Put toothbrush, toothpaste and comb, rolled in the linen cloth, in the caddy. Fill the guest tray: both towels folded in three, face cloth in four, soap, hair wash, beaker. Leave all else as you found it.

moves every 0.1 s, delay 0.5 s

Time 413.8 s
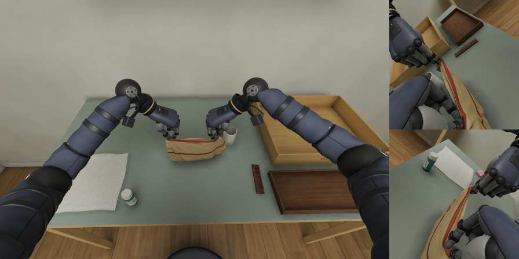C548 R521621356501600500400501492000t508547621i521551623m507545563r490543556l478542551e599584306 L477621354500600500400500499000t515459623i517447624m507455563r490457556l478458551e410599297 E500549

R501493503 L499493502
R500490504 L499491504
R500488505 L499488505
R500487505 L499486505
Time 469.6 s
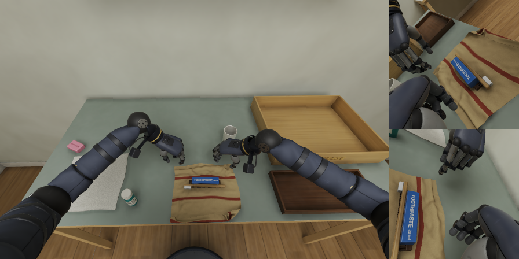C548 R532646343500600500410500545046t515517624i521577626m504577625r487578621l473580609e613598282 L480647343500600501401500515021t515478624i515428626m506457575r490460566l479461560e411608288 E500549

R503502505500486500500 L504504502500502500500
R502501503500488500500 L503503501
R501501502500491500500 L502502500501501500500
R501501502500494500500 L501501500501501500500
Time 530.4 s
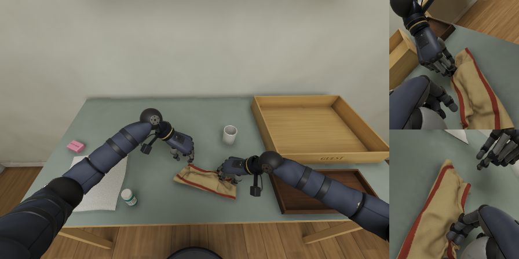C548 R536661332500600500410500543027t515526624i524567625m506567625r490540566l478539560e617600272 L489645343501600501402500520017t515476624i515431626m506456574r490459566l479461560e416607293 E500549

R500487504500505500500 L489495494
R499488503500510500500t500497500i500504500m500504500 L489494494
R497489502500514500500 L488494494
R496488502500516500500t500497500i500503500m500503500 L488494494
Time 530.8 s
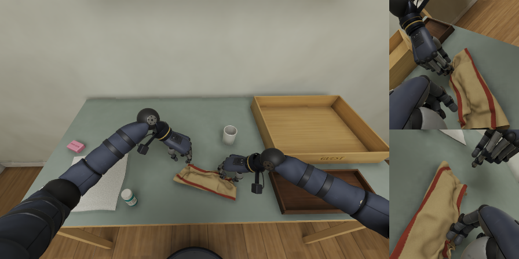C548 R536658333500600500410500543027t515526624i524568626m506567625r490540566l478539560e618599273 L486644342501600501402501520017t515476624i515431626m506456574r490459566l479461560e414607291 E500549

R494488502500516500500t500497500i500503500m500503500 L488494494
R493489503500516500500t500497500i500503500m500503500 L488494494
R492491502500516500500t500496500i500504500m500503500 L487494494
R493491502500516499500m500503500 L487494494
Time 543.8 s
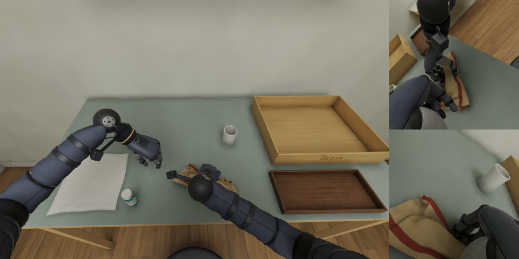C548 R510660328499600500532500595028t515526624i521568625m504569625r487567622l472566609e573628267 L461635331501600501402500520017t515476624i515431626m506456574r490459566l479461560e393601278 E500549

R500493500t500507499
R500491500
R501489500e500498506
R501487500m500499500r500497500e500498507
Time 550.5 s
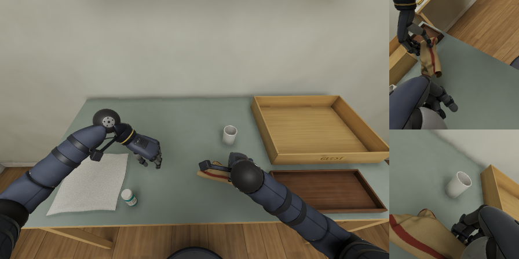C548 R535637325500600500523501597027t515526624i521568626m504566625r487563622l472564609e594621267 L461635331501600501402501520017t515476624i515431626m506456574r490459566l479461560e393601278 E500549

R532498495500497500500
R533499495500497500500
R533501495500497500500
R533501495500497500500
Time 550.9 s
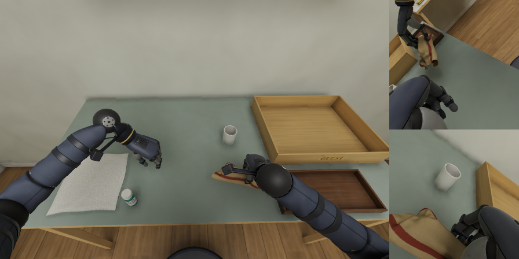C548 R551637323500600500518500598027t515526624i521568626m504566625r487563622l472564609e612611258 L461635331501600501402501520017t515476624i515431626m506456574r490459566l479461560e393601278 E500549

R533499495500497500500
R533499496500497500500e527443488
R533500497500498500500e524436495
R532500497500498500500
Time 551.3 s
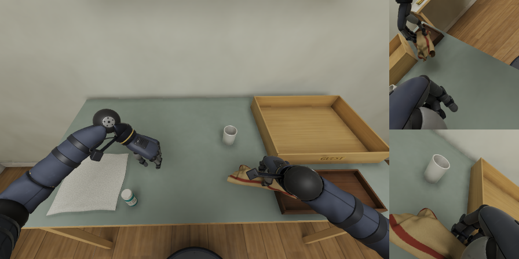C548 R565636321500600500513500599027t515526624i521568626m504566625r487563622l472564609e626597249 L461635331501600500402501520017t515476624i515431626m506456574r490459566l479461560e393601278 E500549

R529500498501497500500
R527500498500497500500e502418528
R527500498500497500500e495434523
R531499498
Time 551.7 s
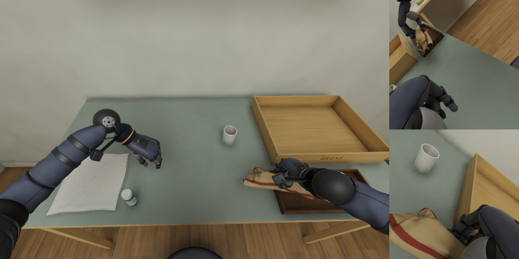C548 R580637320500600500509500600027t515526624i521568626m504566625r487563622l472564609e638573244 L461635331501600501402501520017t515476624i515431626m506456574r490459566l479461560e393601278 E500549

R532501497500498500500
R532503497499498500500
R532505497499498499500
R530505498500498499500
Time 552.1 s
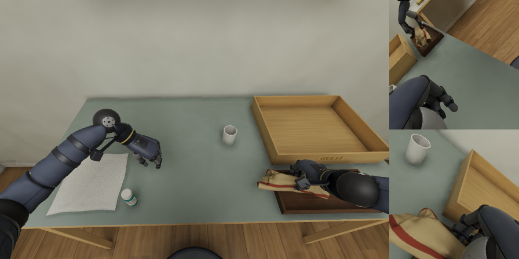C548 R592637319500600500505500600027t515526624i521568626m504566625r487563622l472564609e640540252 L461635331501600500402500520017t515476624i515431626m506456574r490459566l479461560e393601278 E500549

R529505498500498500500
R529506498500498500500
R530506498500498500500
R527506498500498500500
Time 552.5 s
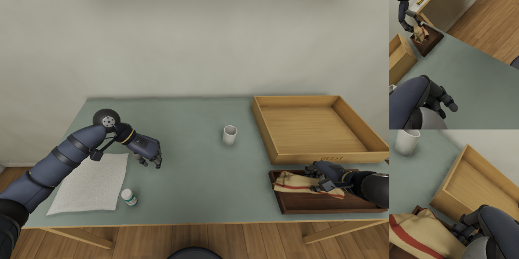C548 R606638318500600499502501600027t515526624i521568626m504566625r487563622l472564609e638530252 L461635331501600501402500520017t515476624i515431626m506456574r490459566l479461560e393601278 E500549

R523505499500498499500
R516503500
R511501500500499500500
R506501499
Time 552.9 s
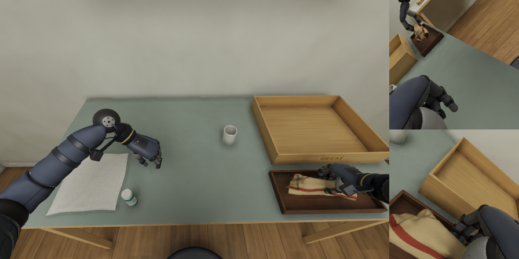C548 R617640318500600499499501600027t515526624i521568626m504566625r487563622l472564609e638529250 L461635331501600501402501520017t515476624i515431626m506456574r490459566l479461560e393601278 E500549

hold
hold
hold
hold
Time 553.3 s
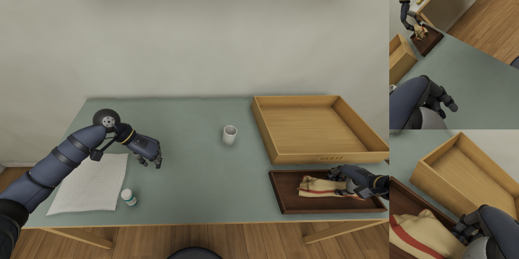C548 R626642318500600499496501600027t515526624i521568626m504566625r487563622l472564609e639531247 L461635331501600500402500520017t515476624i515431626m506456574r490459566l479461560e393601278 E500549

R500499500
R500499501
hold
hold
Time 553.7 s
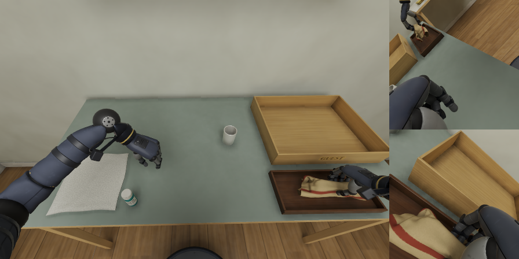C548 R627642318500600499496501600027t515526624i521568626m504566625r487563622l472564609e639531247 L461635331501600501402500520017t515476624i515431626m506456574r490459566l479461560e393601278 E500549

hold
hold
hold
hold
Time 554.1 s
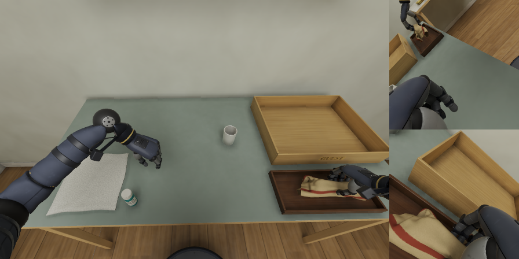C548 R627642318500600499496501600027t515526624i521568626m504566625r487563622l472564609e639531247 L461635331501600501402500520017t515476624i515431626m506456574r490459566l479461560e393601278 E500549

hold
hold
hold
hold
hold
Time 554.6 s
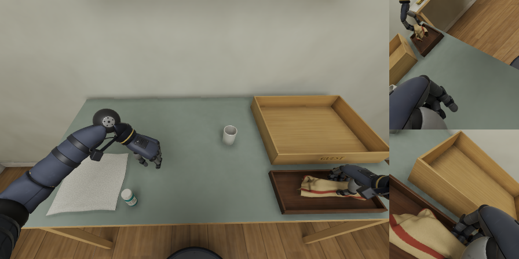C548 R627642318500600499496501600027t515526624i521568626m504566625r487563622l472564609e639531247 L461635331501600501402500520017t515476624i515431626m506456574r490459566l479461560e393601278 E500549

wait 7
R500501499
R500503498
R500505498
R500507498
R500510498
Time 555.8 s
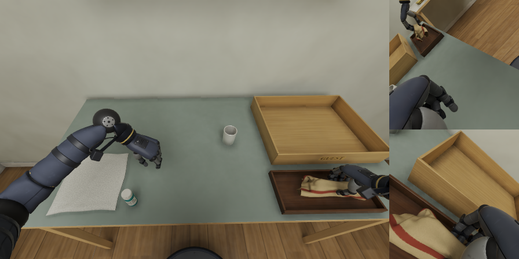C548 R627642318500600499496501600027t515526624i521568626m504566625r487563622l472564609e639531247 L461635331501600501402500520017t515476624i515431626m506456574r490459566l479461560e393601278 E500549

R500511499
R500511500
R501510500
R500510500
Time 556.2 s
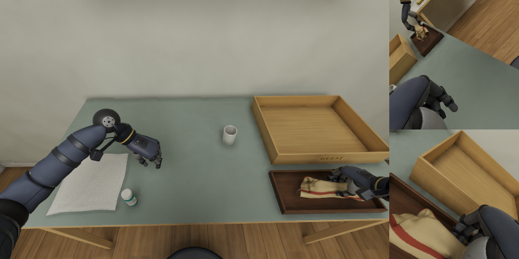C548 R627644317500600499496501600027t515526624i521568626m504566625r487563622l472564609e639533247 L461635331501600501402500520017t515476624i515431626m506456574r490459566l479461560e393601278 E500549

R500509501
R500509504
R500508507
R499508508
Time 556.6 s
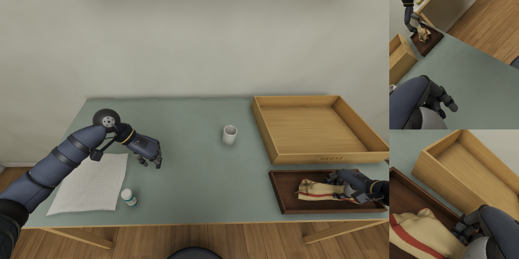C548 R627649317500600499496501600027t515526624i521568626m504566625r487563622l472564609e640537247 L461635331501600501402500520017t515476624i515431626m506456574r490459566l479461560e393601278 E500549

R499507509
R499506509
R499506509501500500500
R500505508
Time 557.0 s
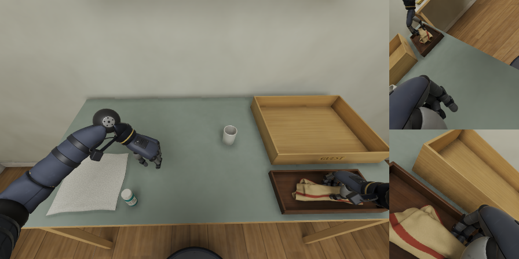C548 R627653319500600499496501600027t515526624i521568626m504566625r487563622l472564609e641542248 L461635331501600501402500520017t515476624i515431626m506456574r490459566l479461560e393601278 E500549

R499504507
R500503506e500505503 Le500500500
R500502504e501503502
hold
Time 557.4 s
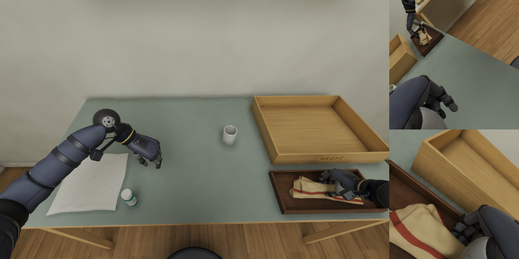C548 R627656322500600499496501600027t515526624i521568626m504566625r487563622l472564609e641546249 L461635331501600501402500520017t515476624i515431626m506456574r490459566l479461560e393601278 E500549

hold
hold
hold
hold
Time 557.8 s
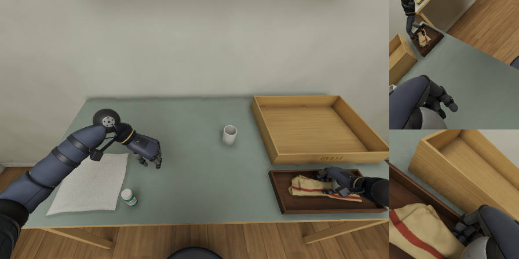C548 R627658325500600500496500600027t515526624i521568626m504566625r487563622l472564609e641550250 L461635331501600501402500520017t515476624i515431626m506456574r490459566l479461560e393601278 E500549

hold
hold
Rm500499499
Rt500507499i500496499m500500499r500500499l500502500
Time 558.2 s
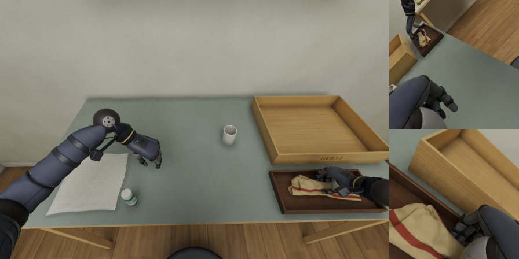C548 R627658325500600500496500600027t516526624i521568626m504566625r487563622l472564609e641550250 L461635331501600501402500520017t515476624i515431626m506456574r490459566l479461560e393601278 E500549

Rt499502500i500499500m500502500r500504500l500505500
Rt499499500i500501500m500503500r500506500l500507500
Rr500505500l500506500
Rt500498500m500501500
Rt500496500i500503500m500503500r500504500l500504500
Rt500494500i500506500m500506500r500506500l500506500
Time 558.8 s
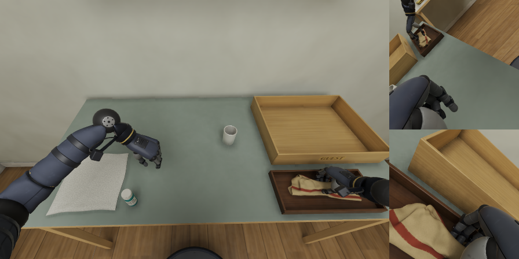C548 R627658325500600500496500600027t516526624i521568626m504567625r487564622l472565609e641550250 L461635331501600501402500520017t515476624i515431626m506456574r490459566l479461560e393601278 E500549

hold
hold
hold
hold
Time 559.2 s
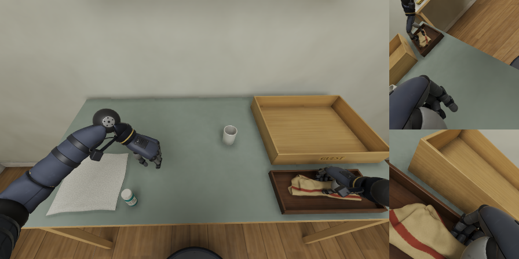C548 R627658325500600500496500600030t515524625i521569626m504569625r487570622l472571609e641550250 L461635331501600501402500520017t515476624i515431626m506456574r490459566l479461560e393601278 E500549

Rt500496500i500503500m500503500r500503500l500504500
Rt500494500i500506500m500506500r500506500l500506500
Ri500505500m500505500
hold
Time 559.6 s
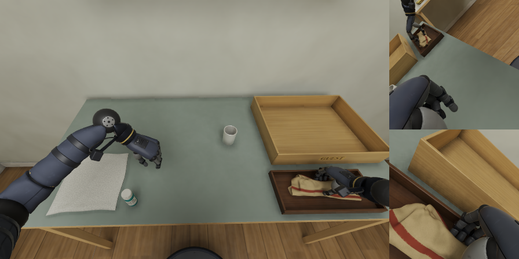C548 R627658325500600500496500600041t515519624i521575626m504575625r487575622l472577609e641550250 L461635331501600501402500520017t515476624i515431626m506456574r490459566l479461560e393601278 E500549

hold
hold
Rt500496500i500503500m500503500r500503500l500504500
Rt500494500i500506500m500506500r500506500l501504500
hold
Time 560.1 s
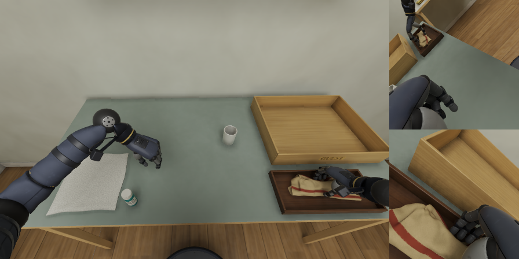C548 R627658325500600500496500600052t515513624i521580626m504581625r487581622l472583609e641550250 L461635331501600501402500520017t515476624i515431626m506456574r490459566l479461560e393601278 E500549

Rl501502500
Rl500502500
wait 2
R500499500
R500497500
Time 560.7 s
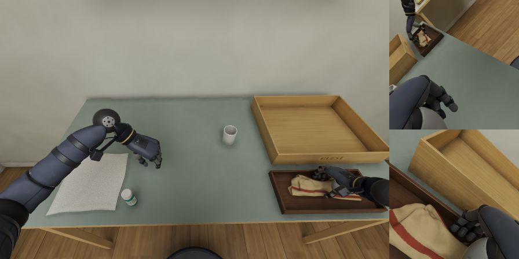C548 R627658325500600500496500600064t515508624i521586626m504586625r487587622l473588609e641550250 L461635331501600501402500520017t515476624i515431626m506456574r490459566l479461560e393601278 E500549

R500494501
R500491501t500499500i500501500r500501500l500501500
R500487500
R500483500m500501500
R500481499
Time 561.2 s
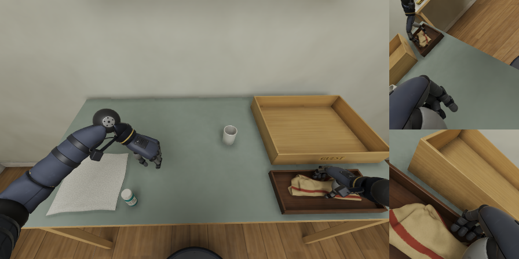C548 R627657325500600500497500600064t515507624i521586626m504586625r487587622l473589609e641549250 L461635331501600501402500520017t515476624i515431626m506456574r490459566l479461560e393601278 E500549

R500480498
R498478497
R496475495
R494473490
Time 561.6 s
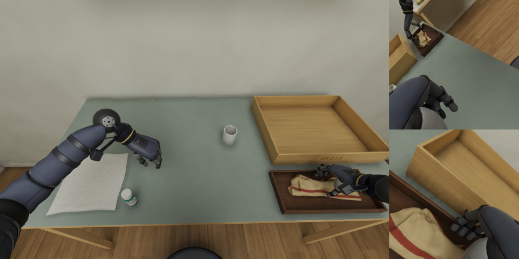C548 R627652325500600500496500600065t515507624i521587626m504587625r487588622l473589609e640543251 L461635331501600501402500520017t515476624i515431626m506456574r490459566l479461560e393601278 E500549

R492472486
R490474485
R489478487
R492483490
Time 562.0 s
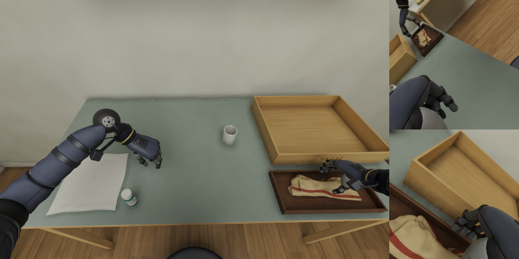C548 R626642324500600500496500600066t515507624i521587626m504587625r487588622l473589609e639533251 L461635331501600500402500520017t515476624i515431626m506456574r490459566l479461560e393601278 E500549

R495488493
R497495496
hold
R500500500
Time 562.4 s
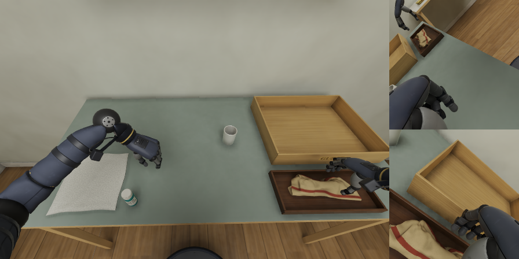C548 R622631318500600500497500600066t515507624i521587626m504587625r487588622l473589609e636522245 L461635331501600501402501520017t515476624i515431626m506456574r490459566l479461560e393601278 E500549

hold
hold
L501500499
L504498498500501497500
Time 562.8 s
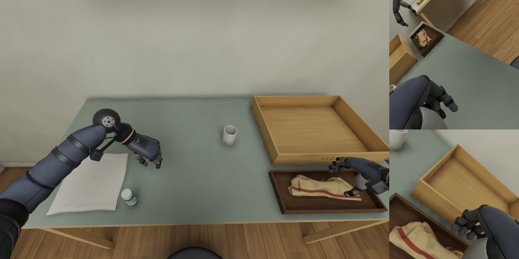C548 R620628316500600500496500600066t515507624i521587626m504587625r487588622l473589609e635518244 L461635331501600501402500520017t515476624i515431626m506456574r490459566l479461560e393601278 E500549

L509496497501502494500e498499498
L514494495501502491500e496497498
L518492492502503488500e494496496
L521490490502503485500e493496495
L524486488501502482500e491495494
L526482488501500479500e490494493
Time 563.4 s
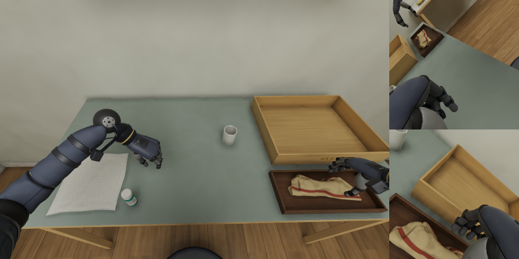C548 R621628316500600500496500600066t515507624i521587626m504587625r487588622l473589609e635518244 L462635331504600501402503521017t515476624i515431626m506456574r490459566l479461560e392601277 E500549

L527478488500498478500e489493491
L525476488499495477500e489493491
L523473491498492476500e488492490
L519472496497489476500e488491490
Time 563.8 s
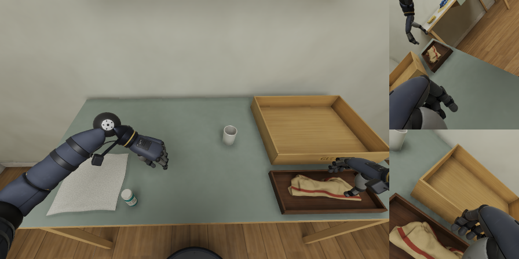C548 R621628316500600500496500600066t515507624i521587626m504587625r487588622l473589609e635519244 L471631328523597503406521525017t515476624i515431626m506456574r490459566l479461560e390599276 E500549

L514472502495485478500e487489489
L508474509493481481500e487489489
L501477518492477484500e488488490
L492482526491473488500e488487490
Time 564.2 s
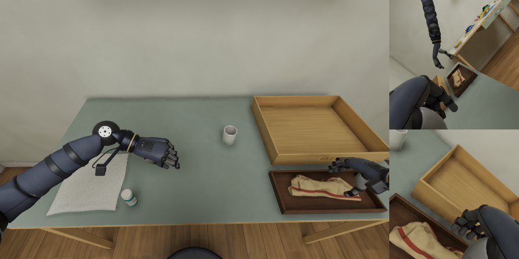C548 R621628316500600500496500600066t515507624i521587626m504587625r487588622l473589609e635518244 L484620323553585505416551521017t515476624i515431626m506456574r490459566l479461560e385596272 E500549

L483488533491471492500e488486491
L475493537490470496500e489486492
L468498538489469500500
L462503536488470504500e491485494
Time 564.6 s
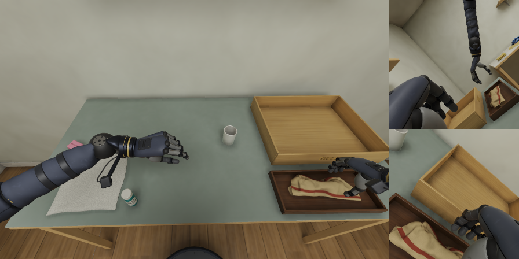C548 R621628316500600500496500600066t515507624i521587626m504587625r487588622l473589609e635518244 L490608325573566516433575497017t515476624i515431626m506456574r490459566l479461560e379591268 E500549

L458506532487472507500e492484496
L456509525486474510500e492484496
L455511516485476511500e493484496
L456513508483479512500e493486495
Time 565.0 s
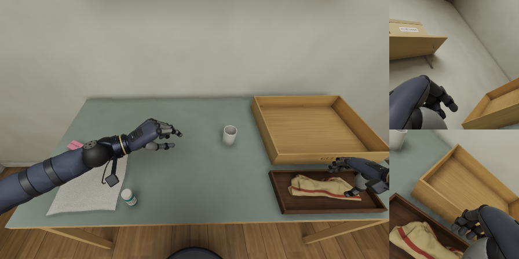C548 R621628316500600500496500600066t515507624i521587626m504587625r487588622l473589609e635518244 L481603341568563538450577460017t515476624i515431626m506456574r490459566l479461560e374584264 E500549

L459514500483483512500e495487496
L464514492483486512500e495488496
L468513486482489512500e496489497
L472511483483492511500e496490496
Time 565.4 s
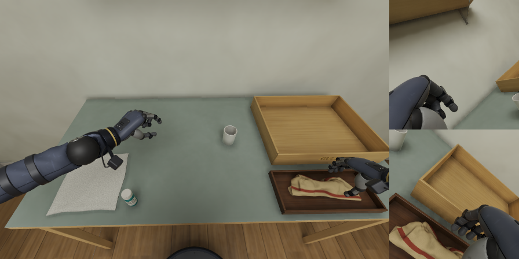C548 R621628316500600500496500600066t515507624i521587626m504587625r487588622l473589609e635518244 L462607353542578546465561429017t515476624i515431626m506456574r490459566l479461560e371577262 E500549

L476509482484494509500e496490496
L481507482486496508500e498493498
L485505483488497507500
L489503486490498505500
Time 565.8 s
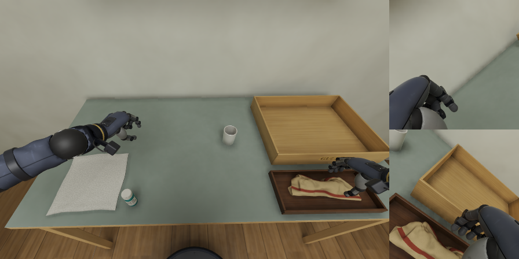C548 R621628316500600500496500600066t515507624i521587626m504587625r487588622l473589609e635518244 L444614351518593531477534409017t515476624i515431626m506456574r490459566l479461560e369571260 E500549

L492502489493499503500
L495501493496500502500
hold
hold
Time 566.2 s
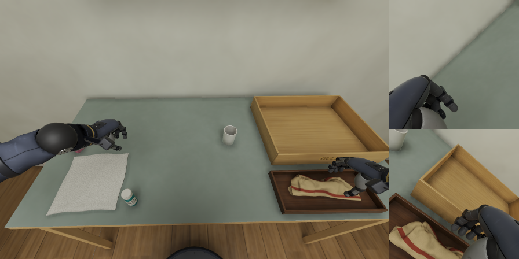C548 R621628316500600500496500600066t515507624i521587626m504587625r487588622l473589609e635518244 L434618342504599510482510402017t515476624i515431626m506456574r490459566l479461560e367568259 E500549

hold
hold
R498500503501500500500
R495501509503502500500
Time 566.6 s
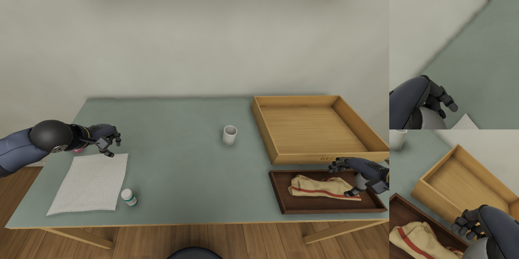C548 R621628316500600500496500600066t515507624i521587626m504587625r487588622l473589609e635518244 L431619338500600501483500401017t515476624i515431626m506456574r490459566l479461560e367567258 E500549

R491502516505503500500e508520495
R487502522506504500500e510530495
R481502527506504500500e511538497
R473501530506504500500e510546502
R465499531e508550508
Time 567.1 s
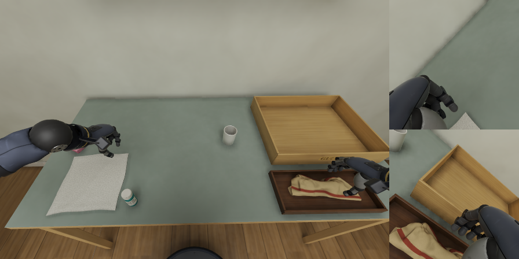C548 R620628318500600502498498600066t515507624i521587626m504587625r487588622l473589609e636520244 L431619338499600501483500401017t515476624i515431626m506456574r490459566l479461560e367567258 E500549

R458497530501500501500e505550515
R452494527499497501500
R447491522497494501500e497546527
R445487517495490500500e493540532
